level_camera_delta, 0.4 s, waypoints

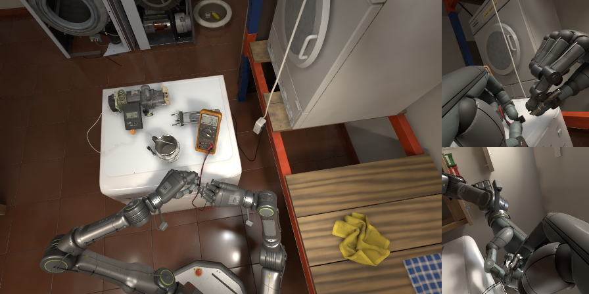R -62 912 197, -74 47 49, -64 -72 -28, 0, tips 19 46 147, 19 67 149, 8 54 75, -12 51 67, -26 49 60. L -90 935 230, 62 72 30, -40 63 -66, 0, tips 21 -43 128, 22 -65 129, 8 -53 80, -12 -49 71, -26 -48 65. Camera 965, 1 93 38, 100 -1 0

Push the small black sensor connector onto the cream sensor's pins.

R500500499501499499501t506537481i508463479m500500500r500500500l500500500 L500500499500500500501t500497499i501502499m500500500l500500500
